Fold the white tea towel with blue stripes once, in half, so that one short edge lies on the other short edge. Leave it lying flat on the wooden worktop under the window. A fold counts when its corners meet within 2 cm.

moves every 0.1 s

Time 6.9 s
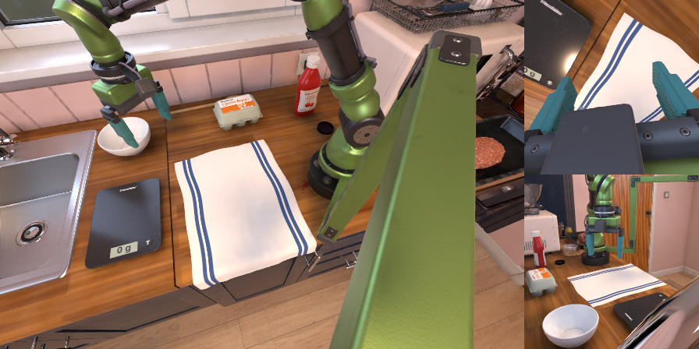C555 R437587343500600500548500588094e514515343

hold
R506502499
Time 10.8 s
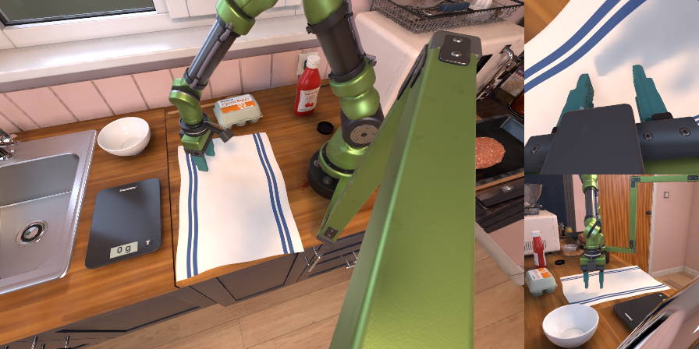C555 R460626351500600500519500598050e516514348

R498466466500495500500
R498472457500493499486
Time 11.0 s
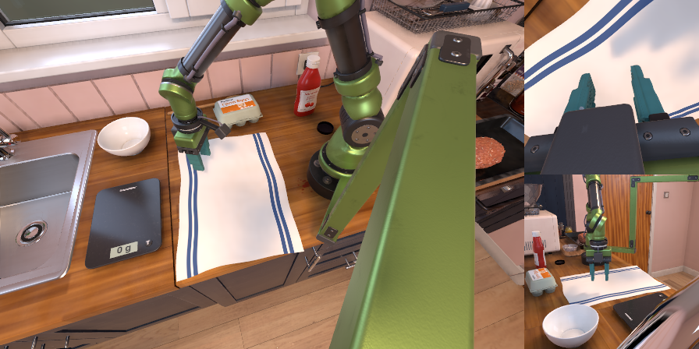C555 R459618344499600500516500599046e520511345

R497479452500491499500
R497484450500490500494
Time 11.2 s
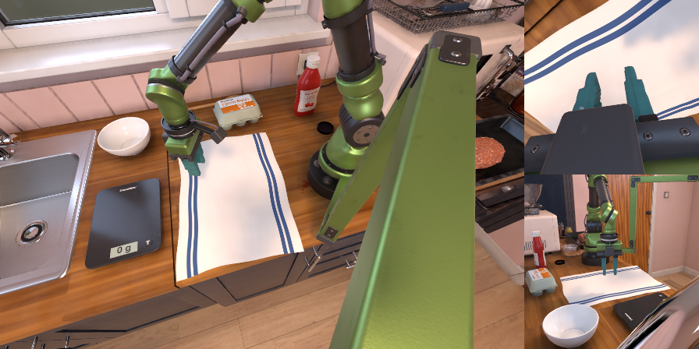C555 R459613334500600500509500600032e522510342

R497489449500489500500
R497493448500488500500
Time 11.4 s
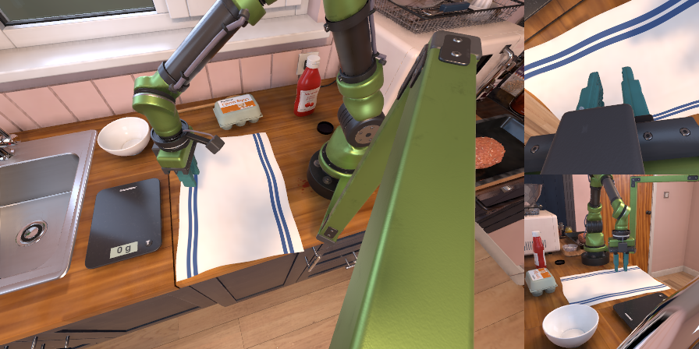C555 R458610322500600500501500600026e521511339

R497496448500489500500
R497499447500490500500
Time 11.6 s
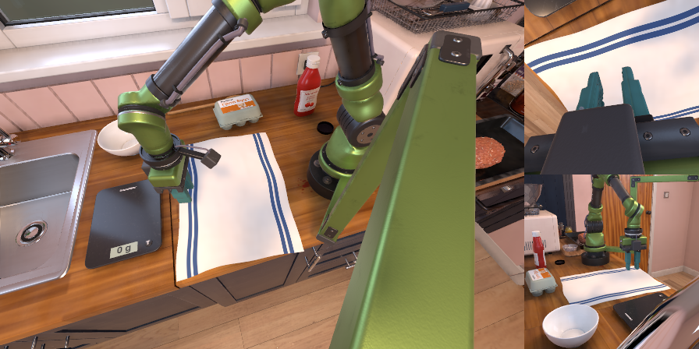C555 R457609311500600501492499600026e519512335

R497502447500491500500
R497505448499492500497
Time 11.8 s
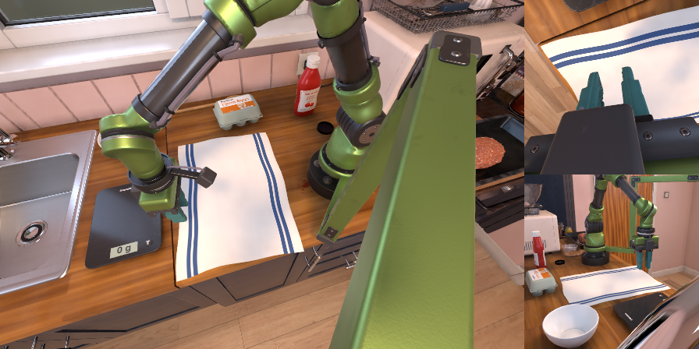C555 R457609299500600501485499599026e516514331

R497509451499494500497
R497512456500497500497
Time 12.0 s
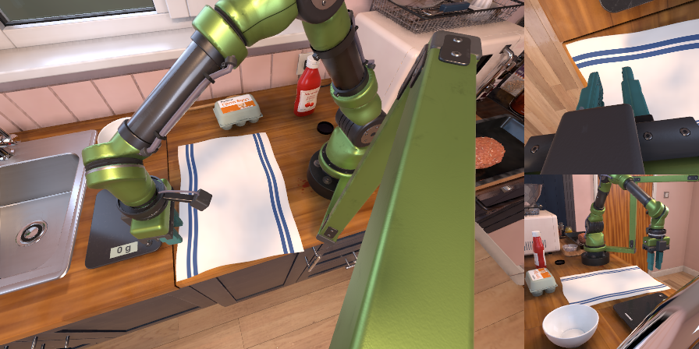C555 R456611288500600500480500598026e513518326

R498514469500499500497
R499514482
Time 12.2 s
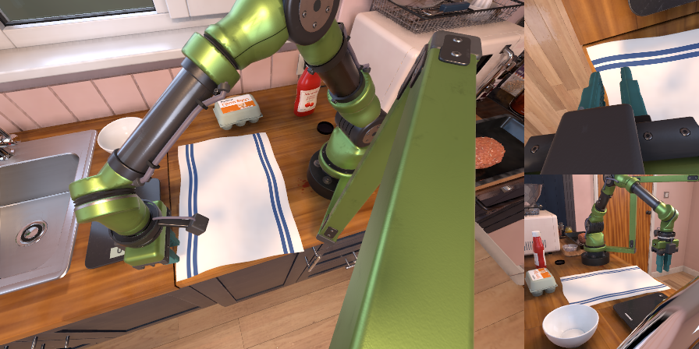C555 R456614280501600501479499598023e510521322

R500509492
R500503498
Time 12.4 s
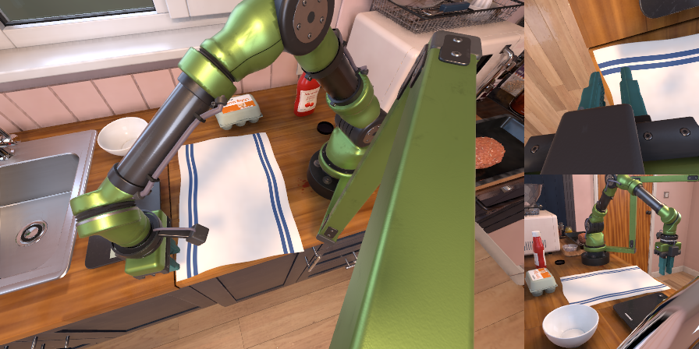C555 R456617278501600501479499598023e509522321

hold
hold
R499509499
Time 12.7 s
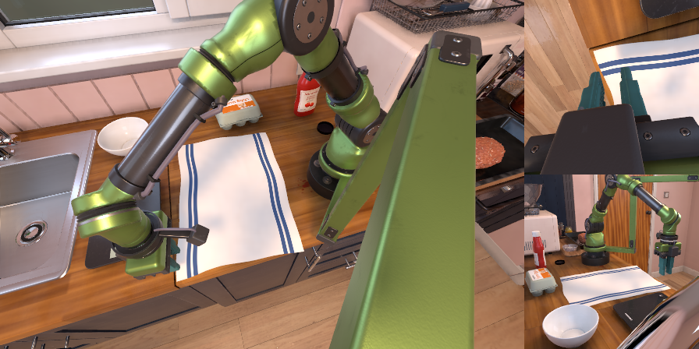C555 R456617278500600501479500598023e509522321

R497519498
R497529497499499500500
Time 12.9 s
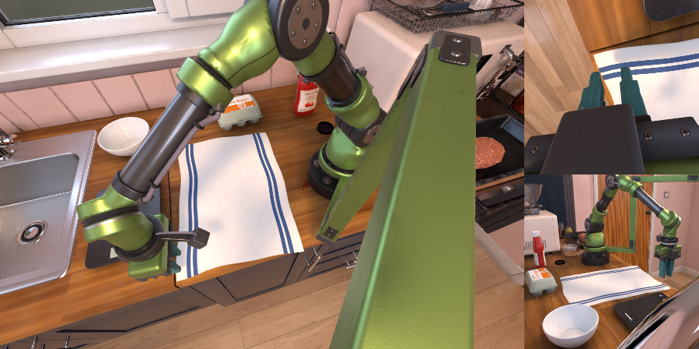C555 R455621278501600501479500598023e507524320

R498533497
R499529498
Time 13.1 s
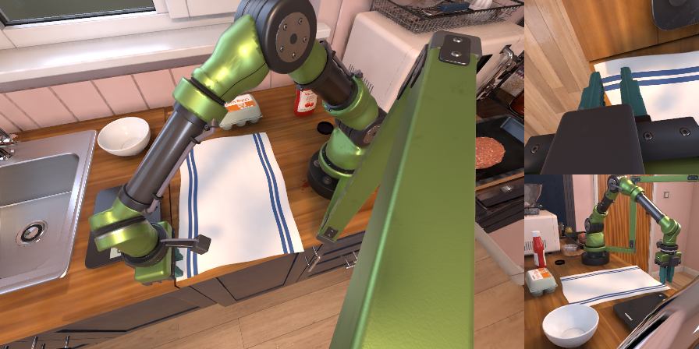C555 R455628277501600500478500598023e504528318

R500520499
R500510500
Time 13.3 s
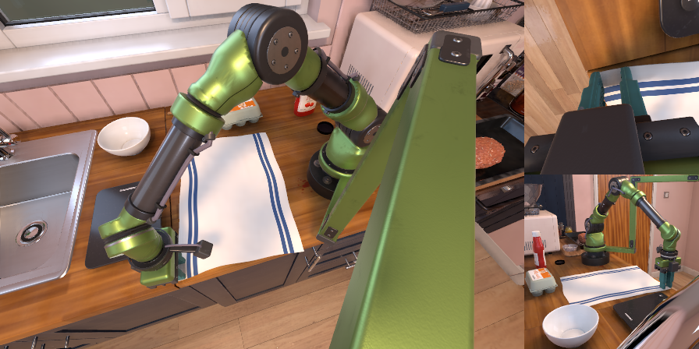C555 R454633277501600500478500598023e503530317

R500503500500500501500
hold
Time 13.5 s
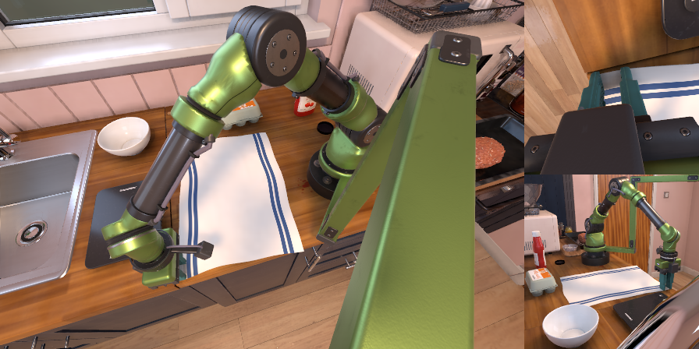C555 R454633277500600500478500598023e503530317

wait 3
R500502500
hold
R500503501500500500495
hold
R499503503500500500490
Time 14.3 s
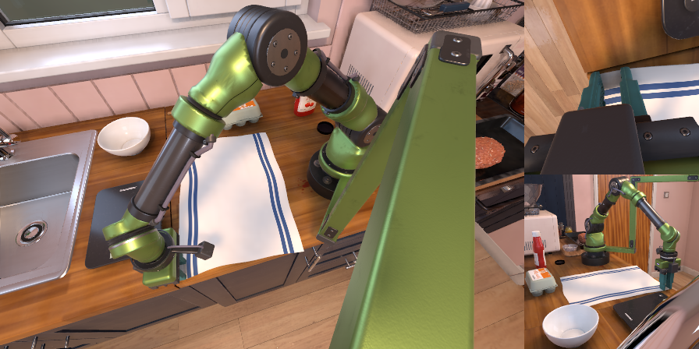C555 R454633277500600500478500598023e503530317

R499502504
R500502504500500500491
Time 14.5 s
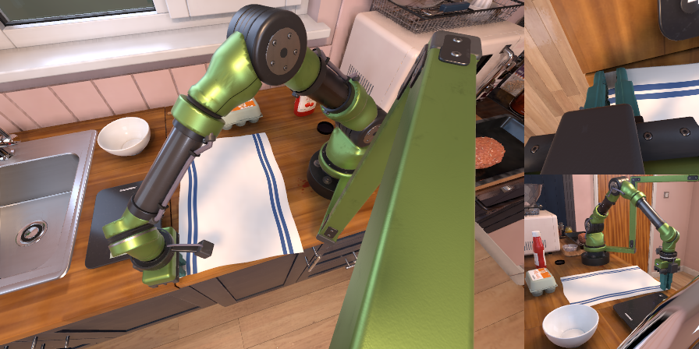C555 R454633278499600500478500598013e503530318

R500503503
R500503504500500499495
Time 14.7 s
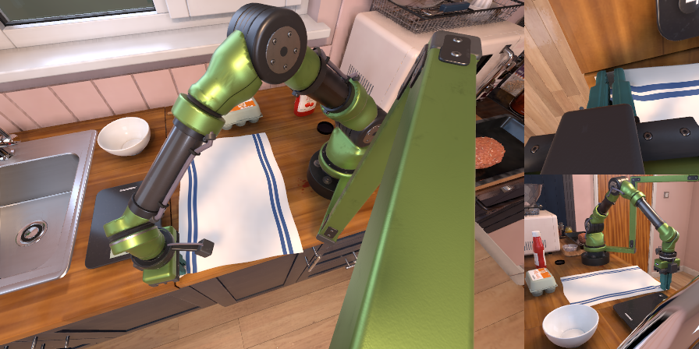C555 R454633278499600499478501598008e503529318

R500503505
R500503504
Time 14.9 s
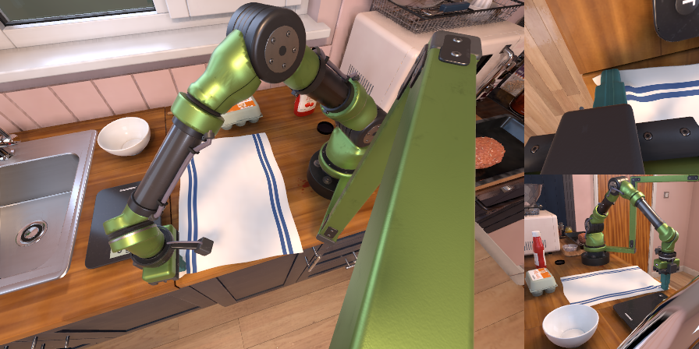C555 R454633278500600499478501598000e502530318

hold
hold
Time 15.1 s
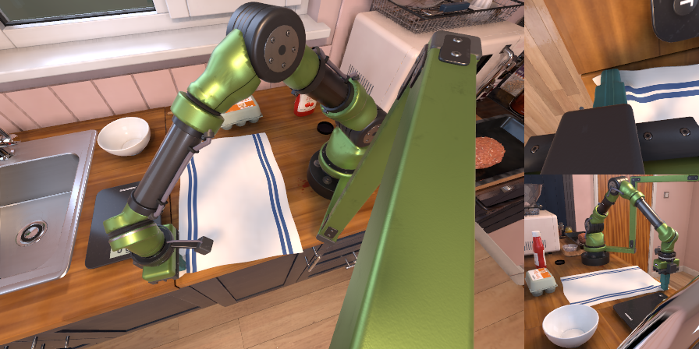C555 R454633279500600499478501598000e502529319

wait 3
R500498501501501500500
R500494502502501500526
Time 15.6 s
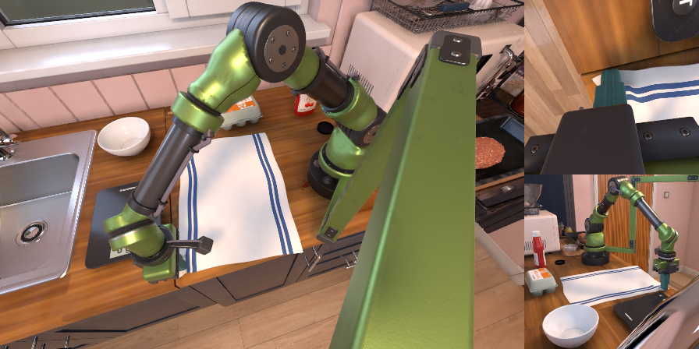C555 R454633279500600499479501598000e503529318

R500489501
R500487501
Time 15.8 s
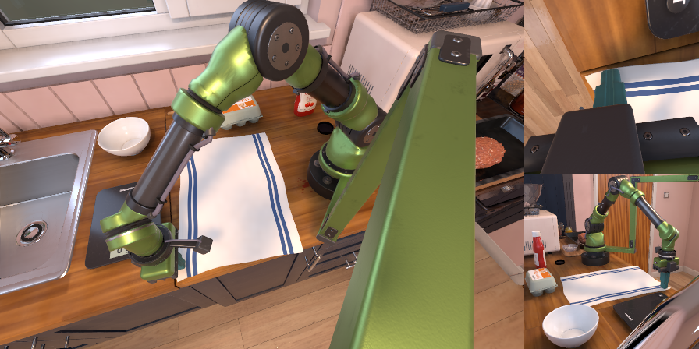C555 R454631279500600501479499598000e503528318

R500491500
hold
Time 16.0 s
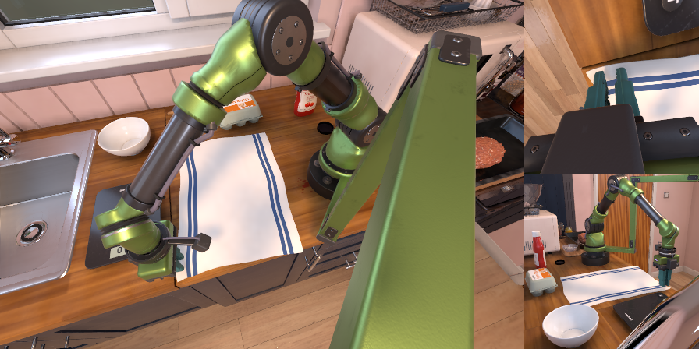C555 R454629279500600501479499598021e504527319

hold
hold
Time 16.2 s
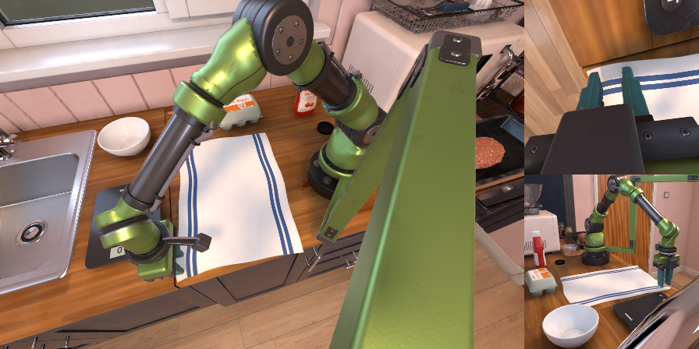C555 R454629279500600501479499598026e504527319

R502505497
R503510495
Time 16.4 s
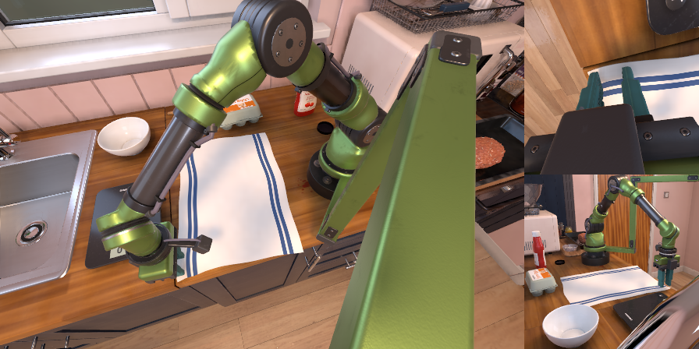C555 R454630278500600501479499598026e504528319

R502512495
R501510497499500500503
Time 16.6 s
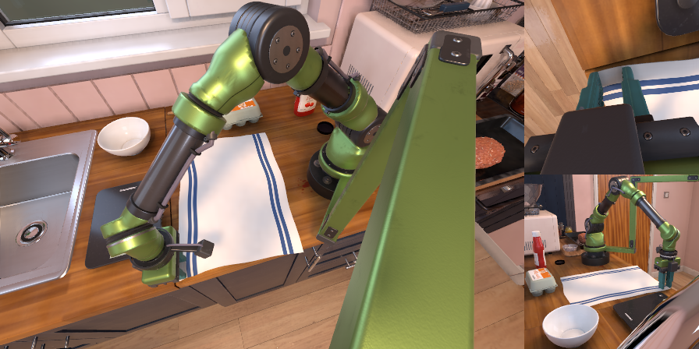C555 R455633277500600501479499598026e503529317

R500506499
R500502500
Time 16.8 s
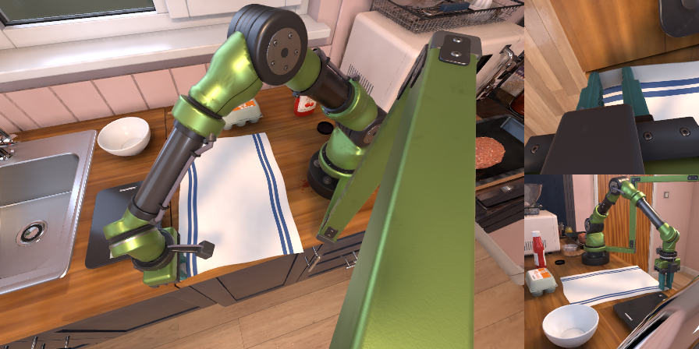C555 R455633277500600500479500598027e503530317

hold
R500501500500500500497
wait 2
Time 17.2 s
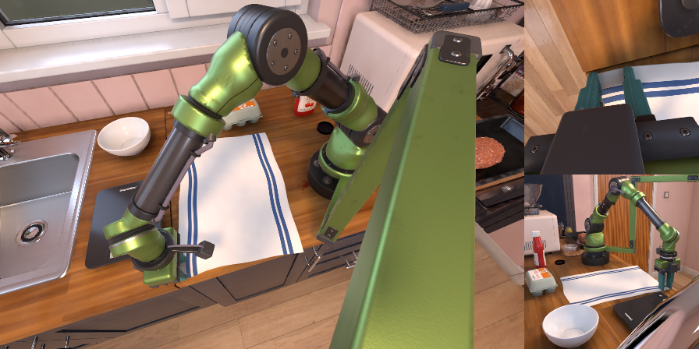C555 R455633277500600500479500598029e503530317

R500502500500500500509
hold
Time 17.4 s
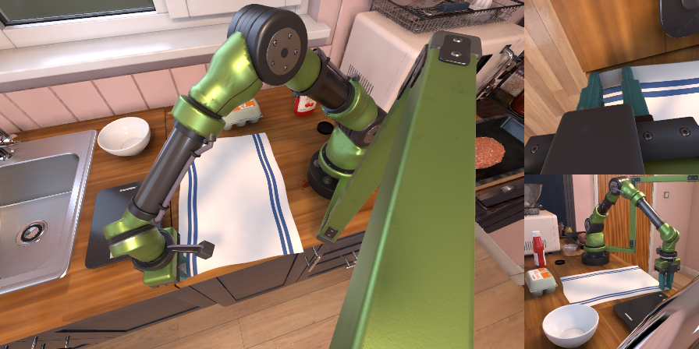C555 R455633277500600500479500598026e503530317

R501503500
hold
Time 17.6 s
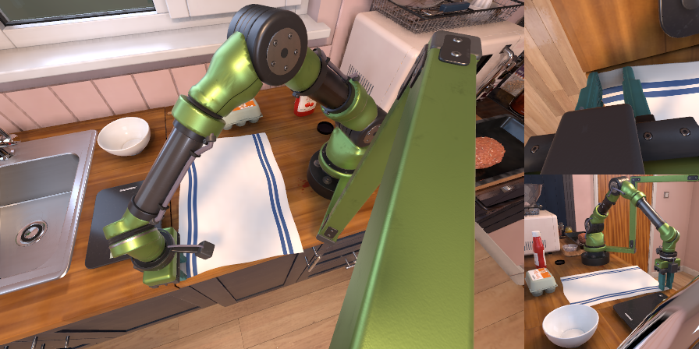C555 R455633277500600500479500598028e503530317

R501504500500500500496
hold
hold
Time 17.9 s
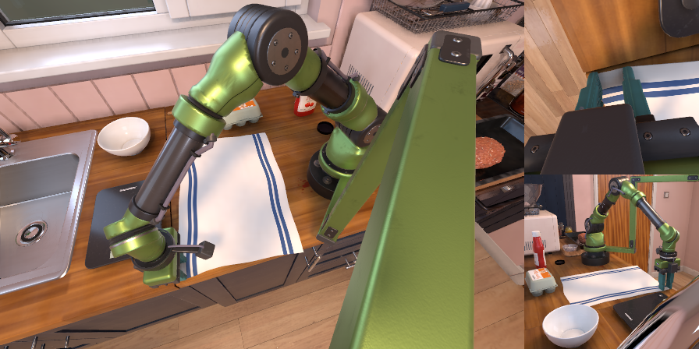C555 R455634277500600500479500598028e503530317

hold
R501503501501500499497
